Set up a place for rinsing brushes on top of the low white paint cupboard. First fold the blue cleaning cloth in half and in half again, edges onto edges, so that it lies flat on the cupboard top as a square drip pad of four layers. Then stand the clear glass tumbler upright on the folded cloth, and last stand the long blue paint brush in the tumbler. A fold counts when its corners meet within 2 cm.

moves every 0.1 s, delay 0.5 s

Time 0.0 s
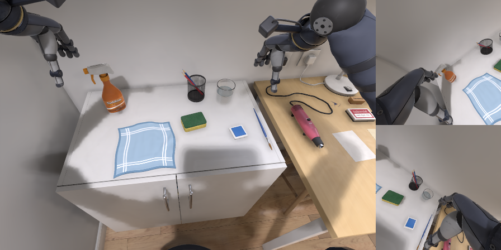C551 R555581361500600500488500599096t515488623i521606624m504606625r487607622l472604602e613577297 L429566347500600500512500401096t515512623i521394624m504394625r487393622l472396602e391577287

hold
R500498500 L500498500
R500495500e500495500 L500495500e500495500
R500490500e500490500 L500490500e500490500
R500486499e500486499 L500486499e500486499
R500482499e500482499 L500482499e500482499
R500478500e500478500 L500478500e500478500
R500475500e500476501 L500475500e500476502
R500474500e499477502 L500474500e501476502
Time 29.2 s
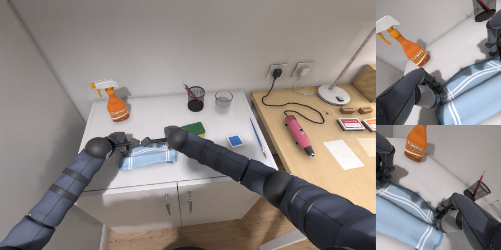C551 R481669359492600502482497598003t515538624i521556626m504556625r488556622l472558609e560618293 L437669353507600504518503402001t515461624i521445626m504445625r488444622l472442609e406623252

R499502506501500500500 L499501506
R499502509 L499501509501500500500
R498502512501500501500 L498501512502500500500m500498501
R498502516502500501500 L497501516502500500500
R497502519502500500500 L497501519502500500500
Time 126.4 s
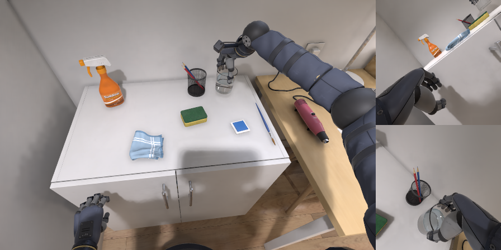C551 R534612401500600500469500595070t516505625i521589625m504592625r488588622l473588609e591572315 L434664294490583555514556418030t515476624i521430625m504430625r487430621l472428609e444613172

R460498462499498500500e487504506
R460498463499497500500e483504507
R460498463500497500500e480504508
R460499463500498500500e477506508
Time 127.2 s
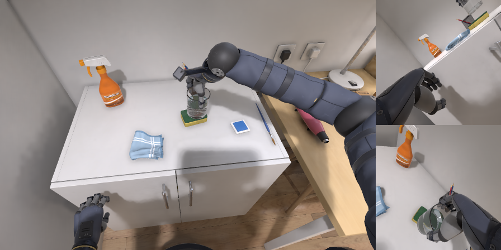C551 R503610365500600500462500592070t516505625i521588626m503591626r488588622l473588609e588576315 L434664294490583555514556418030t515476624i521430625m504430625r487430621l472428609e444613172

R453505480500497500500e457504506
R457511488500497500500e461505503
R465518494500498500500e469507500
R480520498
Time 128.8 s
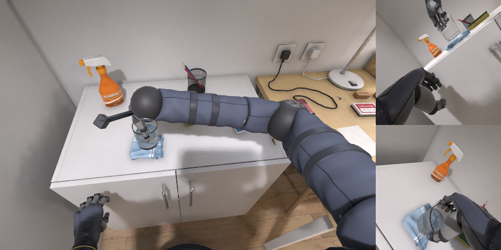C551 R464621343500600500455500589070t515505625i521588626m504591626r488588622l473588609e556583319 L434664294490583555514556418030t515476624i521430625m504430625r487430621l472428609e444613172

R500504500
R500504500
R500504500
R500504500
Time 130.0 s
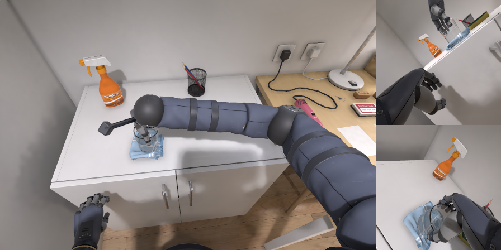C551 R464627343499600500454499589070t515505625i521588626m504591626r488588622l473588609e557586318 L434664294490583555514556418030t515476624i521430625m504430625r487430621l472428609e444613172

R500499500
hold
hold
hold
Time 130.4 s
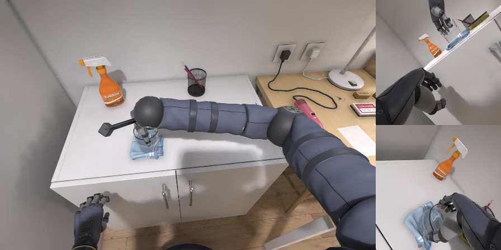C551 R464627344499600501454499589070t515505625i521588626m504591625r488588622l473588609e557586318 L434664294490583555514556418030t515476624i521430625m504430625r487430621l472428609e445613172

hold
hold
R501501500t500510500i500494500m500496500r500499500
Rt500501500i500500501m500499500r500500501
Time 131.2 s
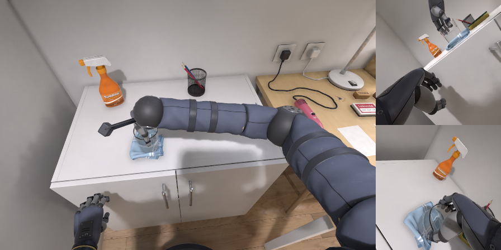C551 R464627343500600500454499589070t515505625i521588626m504591625r488588622l473588609e557586318 L434664294490583555514556418030t515476624i521430625m504430625r487430621l472428609e444613172

Rt499490499i500510499m500508500r500512500l500512495
Rt500492499i500507499
Rt500497500
Rl499502499
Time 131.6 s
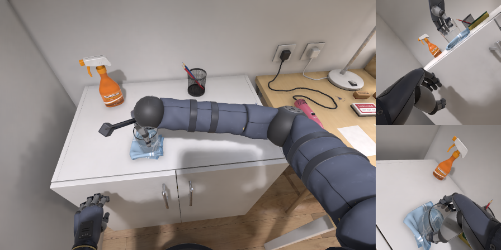C551 R464627343500600500454499589077t516502625i521592626m504595625r487591622l473590609e557586318 L434664294490583555514556418030t515476624i521430625m504430625r487430621l472428609e444613172

R500495500t500499500i500501500m500501500r500502500
R500486500
R500477500t500498499i500502499m500503500r500503500l500501499
R500471500
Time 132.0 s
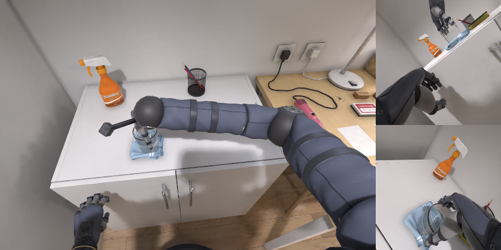C551 R464627343500600500454500589096t515491624i521602625m504602625r487603622l473602604e557586318 L434664294490583555514556418030t515476624i521430625m504430625r487430621l472428609e444613172

R500470500t500498500i500503499m500503500r500502500l500502499
R500472500
R500480499500500499500
hold
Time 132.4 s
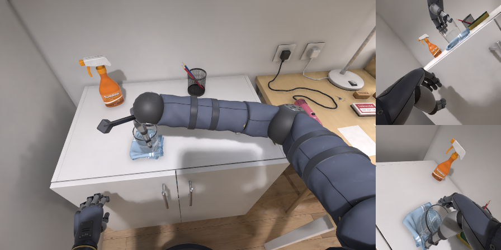C551 R464622344499600500454499589096t515490624i521603625m504604625r487605622l472602603e557584319 L434664294490583555514556418030t515476624i521430625m504430625r487430621l472428609e444613172

hold
hold
R500500500m500499500
Ri498500500m500482499r500491501l500499501
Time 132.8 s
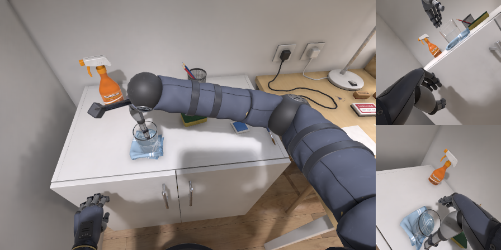C551 R464610343500600501454499589096t515488623i521605624m504606626r487607622l472605602e555579321 L434664294490583555514556418030t515476624i521430625m504430625r487430621l472428609e444613172

Ri496500500m500456487r500464497l502480507
Ri495500500m502444463r502438471l506448498
Rm502462456r503449451l507439471
Ri498500500m502484470r502475452l504461452
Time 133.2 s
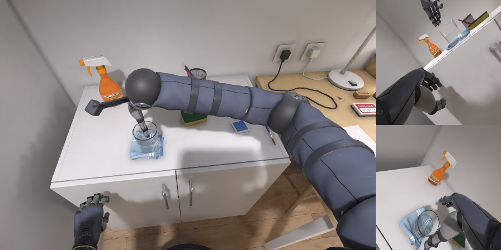C551 R464610343500600500454500589096t515488623i521606624m504606626r487607622l472604602e555579321 L434664294490583555514556418030t515476624i521430625m504430625r487430621l472428609e444613172

Rl501490464
Rm500498493r500500492l500501487
Rm500500495r500500498l501500498
R507499502t500503501i500497501m500500496r500501498l501500497
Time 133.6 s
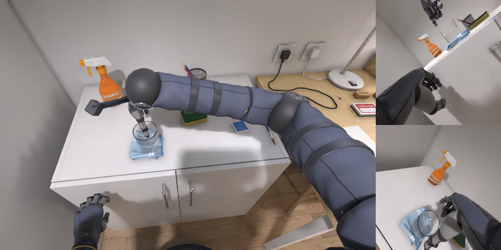C551 R464610343500600500454500589073t515488623i516604624m505547590r489544593l477550598e555579321 L434664294490583555514556418030t515476624i521430625m504430625r487430621l472428609e444613172

R518499506t500508502i500492502m500500497r500500497e519496501
R529498509t500501500i500499500m500500499r500500499
R537497510t500501500i500499500m500500501
R540498511500499500500t500502501i500497501m500500501
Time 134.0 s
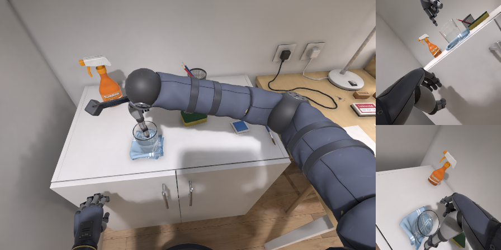C551 R464610343500600501454500589072t515488623i515606624m506543575r490540568l478539563e555579321 L434664294490583555514556418030t515476624i521430625m504430625r487430621l472428609e444613172

R540498512t500509502i500490502m500500499r500500499l500500499
R541498512499499500500t500506500i500495500m501500500r500500501
R543498512t500502499m500500501r500500501
R544500512t500500499i500499499m500500501e540495486
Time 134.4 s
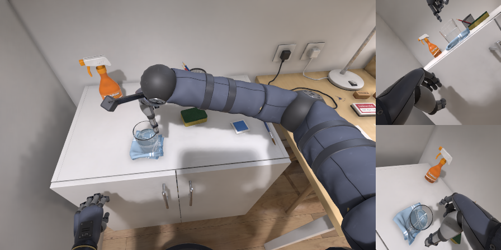C551 R476609347500600501454500589066t515492624i515602625m506544574r490540565l479539560e567578320 L434664294490583555514556418030t515476624i521430625m504430625r487430621l472428609e444613172

R544501513500499500500i500499500e539494484
R541503512t500511501i500489501m500500498r500501499e535496483
R539505511t500504500i500497499m500500499r500501500l500500501
R539506511500499500500t500503499i500497496m500500501
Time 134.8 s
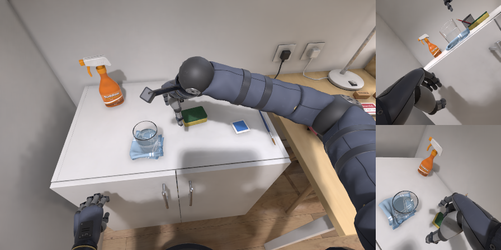C551 R494608352500600500453500588055t515499625i516594626m506544574r490540566l478539559e584577316 L434664294490583555514556418030t515476624i521430625m504430625r487430621l472428609e444613172

R540507512t500502495i500499493m500500501
R541508512t500504492i500497492
R542509512t499504493i499497493
R540509512500499500500t500504492i500496492
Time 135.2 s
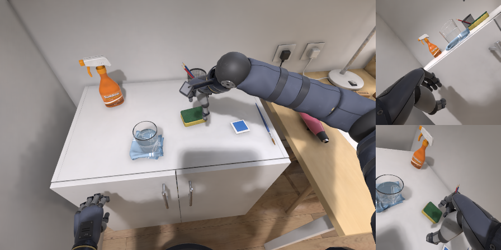C551 R512609357500600500452500588046t515505625i516587626m506544573r490540566l478539559e599576309 L434664294490583555514556418030t515476624i521430625m504430625r487430621l472428609e444613172

R537508511t500507494i500496498
R533508509t501511497i501491499m500500498r500500498l501500498
R528509508t500502496i500497495m500499500r500499500l501500500
R525514507500499500500t500501495i500499494m500500501
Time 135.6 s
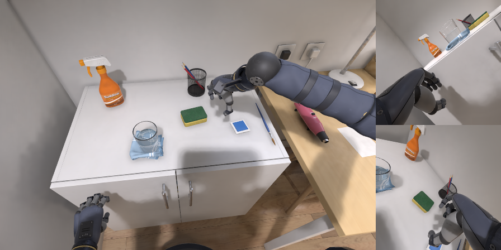C551 R531613363500600500452500587040t515508617i515584616m506544574r490541566l478539560e611575300 L434664294490583555514556418030t515476624i521430625m504430625r487430621l472428609e444613172

R526519508t500499495i500500496m500500501r500500501e509499489
R526525507t501506497i500497499e507500491
R523529506500499500500t501503499i501495500
R519531505t501504499i501495500
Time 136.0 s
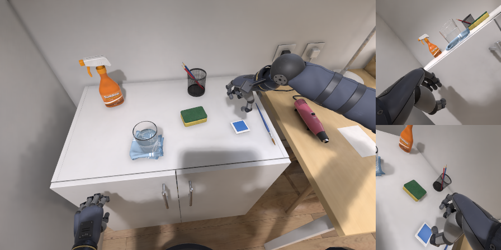C551 R545617367499600500451500587027t516517612i516576611m506543573r490540565l479539559e618574293 L434664294490583555514556418030t515476624i521430625m504430625r487430621l472428609e444613172

R515531504t501503500i501495500
R511528503i500495500
R509523503500499500500t500502500i500495500
R507516502t500503500i500497500
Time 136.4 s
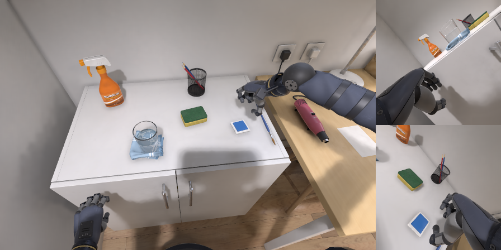C551 R556627370500600500449500586024t516520607i516574608m506543574r490540566l479539560e621574289 L434664294490583555514556418030t515476624i521430625m504430625r487430621l472428609e444613172

Rt500503500
Rt500504500
Rt500501499i500497499m500500499r500500499l500500499
R500500500t500504498i501494498m500500497r500500497l500500497
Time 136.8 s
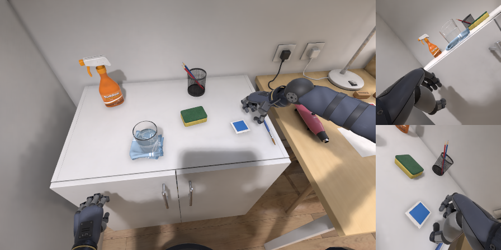C551 R562639372499600500448500586018t517523607i517567608m506543574r490540566l479539560e621578288 L434664294490583555514556418030t515476624i521430625m504430625r487430621l472428609e444613172

R502499501500496500500t500500499i500499500m500501500r500500499l500500499
R505497502500489500500t501500501i500502501m500500501r500500501l500500501
R507495503500483499500m500500502
R509495503500479499500t500500501
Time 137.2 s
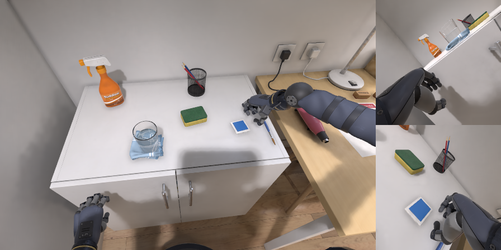C551 R563641372499600500448500586013t517527606i517566607m506543574r490540566l479539560e621578287 L434664294490583555514556418030t515476624i521430625m504430625r487430621l472428609e444613172

R509495504500477500500
R509496504500477500500
R509498504500476500500
R510499503500476500500
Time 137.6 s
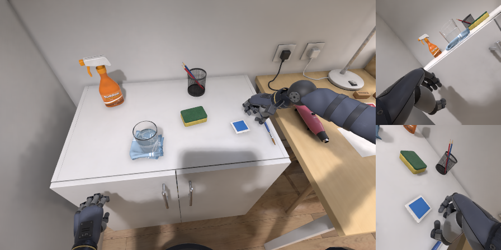C551 R565640373500600500436500577012t518528606i518565608m506543574r490540566l479539559e620578288 L434664294490583555514556418030t515476624i521430625m504430625r487430621l472428609e444613172

R510501503500476500500
R510502504500476500500
R509503505500477500500
R509505504500477500500
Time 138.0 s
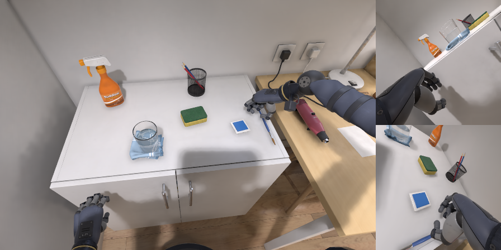C551 R569638375500600500413500550012t517528607i518565608m506543574r490540566l478539560e617579292 L434664294490583555514556418030t515476624i521430625m504430625r487430621l472428609e444613172

R508505503501479499500
R507504502501483499500
R505503502500489499500
hold
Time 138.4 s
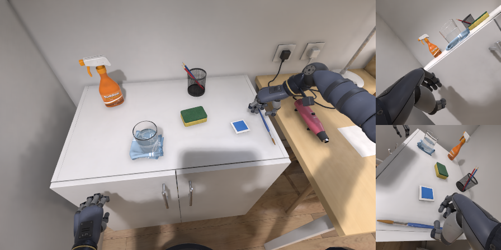C551 R573639376500600500401500516012t517528607i518565608m506543574r490540566l478539560e609580299 L434664294490583555514556418030t515476624i521430625m504430625r487430621l472428609e444613172

hold
R500500499500500500500
hold
R501504500500501500500t500501500
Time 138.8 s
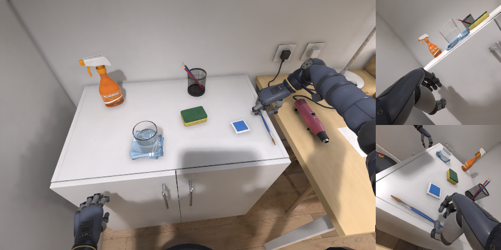C551 R576641377500600501400500491012t517528607i518565608m506543574r490540566l478539560e600580306 L434664294490583555514556418030t515476624i521430625m504430625r487430621l472428609e444613172

R503511500499502500500
R503514499499502500500
R502513499e497502500
R502511499e498501501
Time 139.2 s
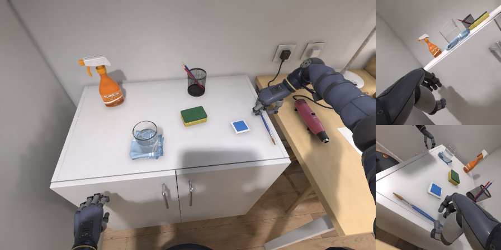C551 R576641377500600501401500490012t517528607i518565608m506543574r490540566l478539560e600580307 L434664294490583555514556418030t515476624i521430625m504430625r487430621l472428609e444613172

R501510500e495502501
R500507500
R500504500
hold
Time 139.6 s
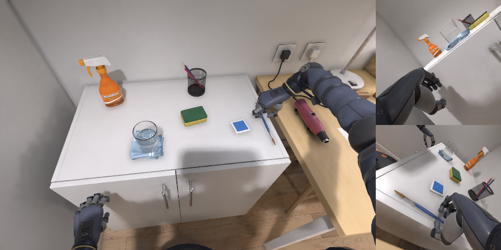C551 R577646377500600500400500492011t517529607i518565608m506543574r490540566l478539560e599581307 L434664294490583555514556418030t515476624i521430625m504430625r487430621l472428609e444613172

Ri499500501
hold
R500503500
R500502500
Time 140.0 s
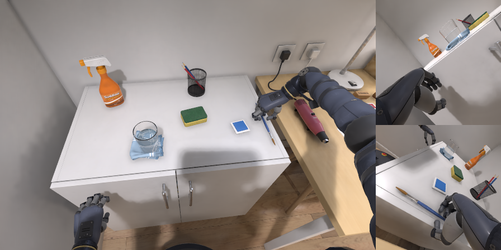C551 R578649377500600500400500492011t517529606i518565607m506543574r490540566l478539560e597582308 L434664295490583555514556418030t515476624i521430625m504430625r487430621l472428609e445614172

Rt500505500i500496501
hold
Ri500496501
R501502500t500502500i500496500
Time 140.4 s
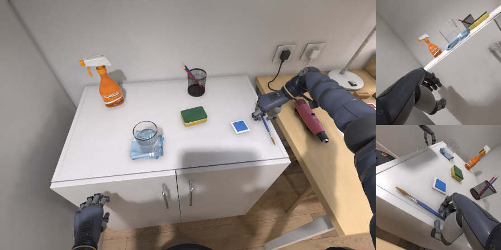C551 R577649377500600500400500492010t517529606i518565607m506543574r490540566l478539560e597582308 L434664295490583555514556418030t515476624i521430625m504430625r487430621l472428609e445614173

Ri500495500
Rt500502500
R501501500t500502500i500496501
Rt500503500i500496501
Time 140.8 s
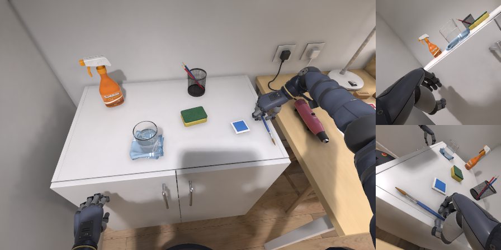C551 R577649377500600500400500492004t517533606i518561607m506543574r490540566l478539560e597582308 L434664295490583555514556418030t515476624i521430625m504430625r487430621l472428609e445614172

Ri500496500
Rt500503500
Rt500500499i500498499
Rt501503497i501496497m500500497r500500497l501500498
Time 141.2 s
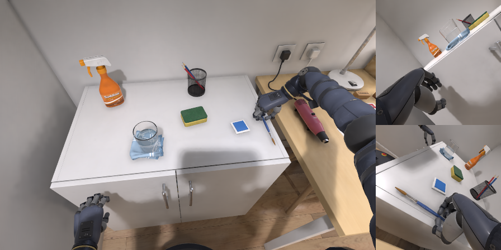C551 R577649377500600500400500492000t517535606i519557607m506543574r490540566l478539560e597582308 L434664294490583555514556418030t515476624i521430625m504430625r487430621l472428609e445614172

R501502499
Ri501496499m500500497r500500497l501500497
Rm500500497r500500497
Rt500504499i500495499m500500497r500500497l500500498
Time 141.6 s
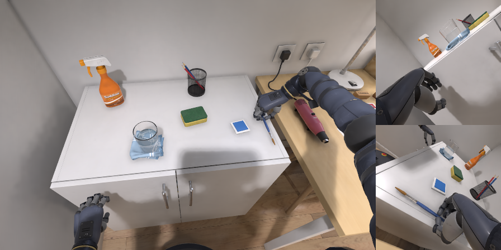C551 R577649377500600500400500492000t517537607i519555608m506543574r490540566l478539560e597582308 L434664294490583555514556418030t515476624i521430625m504430625r487430621l472428609e445614172

Rt500505498i500495497m500500497r500500497l500500498
Rt500506497i501494497m500500497r500500497l500501498
hold
Rt501507497m500500497r500501498l500501498
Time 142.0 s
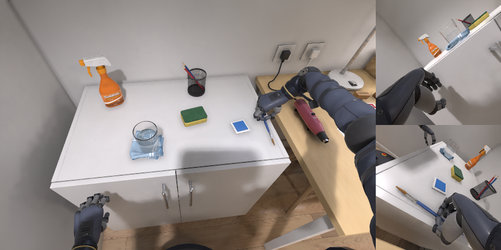C551 R577649377500600500400500492000t518537605i519554607m506543570r490540562l479539556e598582308 L434664294490583555514556418030t515476624i521430625m504430625r487430621l472428609e445614172

hold
R501499500
R501496500m500501498r500501499l500501498
R500491500
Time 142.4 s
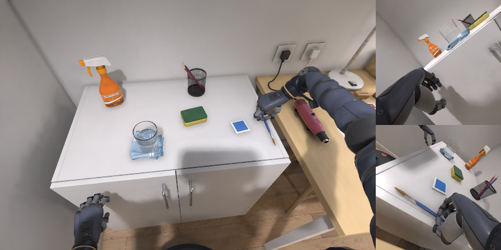C551 R577649377500600500400500492000t517537605i519554607m507544566r490540559l479540554e598582308 L434664294490583555514556418030t515476624i521430625m504430625r487430621l472428609e445614172

R500487500
R500482500502501500500r499501499
R499476499505500501500
R495467498509500501500
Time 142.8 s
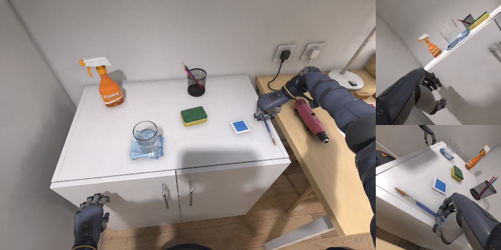C551 R577648377500600500400500492000t518537606i519554608m507544564r490541557l478541552e598582307 L434664294490583555514556418030t515476624i521430625m504430625r487430621l472428609e444613172

R490458496513500501500
R483454494515500502500
R476455492516499502500e526486478
R471457492517499502500
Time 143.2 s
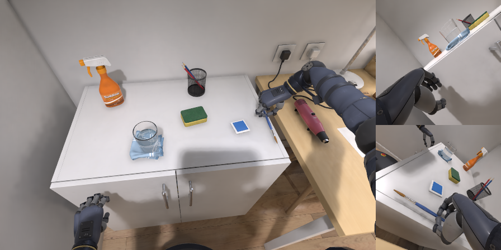C551 R577640377500600504400500492000t518537606i519554608m507545563r490542556l478542551e604580304 L434664294490583555514556418030t515476624i521430625m504430625r487430621l472428609e445613172

R469458492517500502500
R468460491517500502500
R468460491517499502500
R466461491517499502500
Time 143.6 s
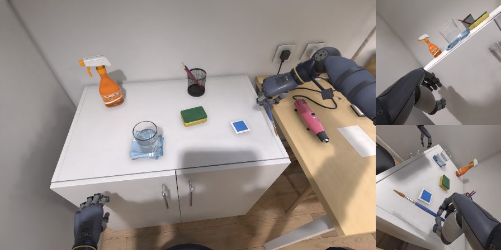C551 R570621376498597525400500492000t518537606i519554608m507545563r490542556l478542551e617575294 L434664294490583555514556418030t515476624i521430625m504430625r487430621l472428609e444614172

R464463492517499502500
R461469491516499502500
R456477490514499502500e495498508
R451486490513500501500
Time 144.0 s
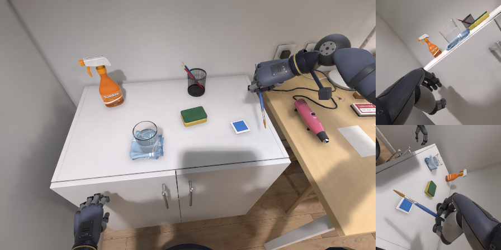C551 R556603373496587550400500492000t518537606i519554608m507545563r490542556l478542551e623570288 L434664294490583555514556418030t515476624i521430625m504430625r487430621l472428609e444613172

R449493490511500501500
R448498490510499502500t501506498i502493496r500501499
R448501490510499501500
R448502489510500501500
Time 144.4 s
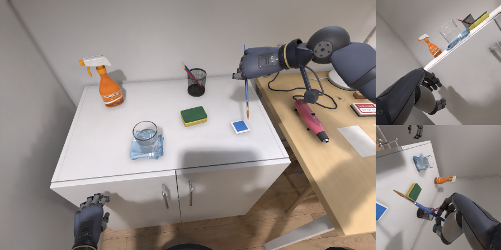C551 R539588369493572569400500491000t518537606i519554608m507545563r490542556l478542551e622569289 L434664294490583555514556418030t515476624i521430625m504430625r487430621l472428609e444613172

R449501489510500501500
R449501490510500501500
R448501490510500501500
R448501490510500501500
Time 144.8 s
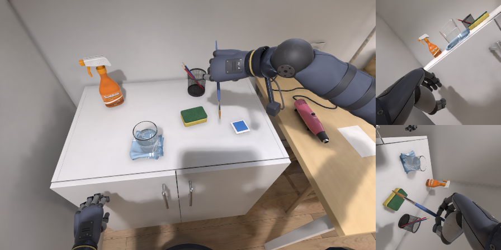C551 R516586365492560579400500490000t518537606i521554608m507545563r490543556l478542551e613575298 L434664294490583555514556418030t515476624i521430625m504430625r487430621l472428609e444613172

R448501490510500501500
R451501490509500501500
R456501491508500500500
R465500493507499500500
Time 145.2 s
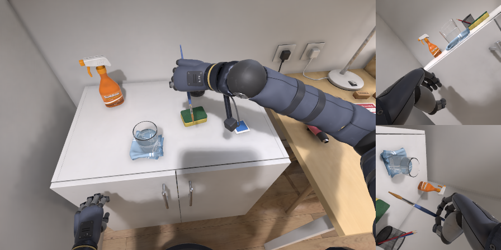C551 R493586361491548587400500490000t518537606i521554608m507545563r490543556l478542551e595585308 L434664294490583555514556418030t515476624i521430625m504430625r487430621l472428609e444613172

R476501495505499501500
R487501497503500501500
R495500498
hold
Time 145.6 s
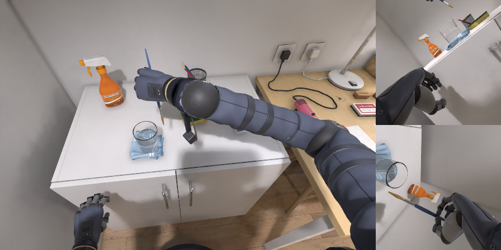C551 R471586357491536593400500490000t518537606i521554608m507545563r490543556l478542551e574593312 L434664294490583555514556418030t515476624i521430625m504430625r487430621l472428609e445613172

hold
R497509501500500501500
R493518501500500502500
R494524500500501502500
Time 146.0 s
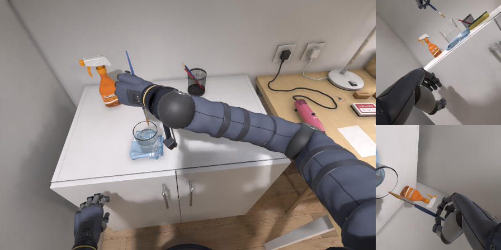C551 R464586355490531595401500490000t518537606i521554608m507545563r490543556l478542551e568595313 L434664294490583555514556418030t515476624i521430625m504430625r487430621l472428609e445614172

R497526499
R500528498
R501528498e505513490
R501524499e504510492
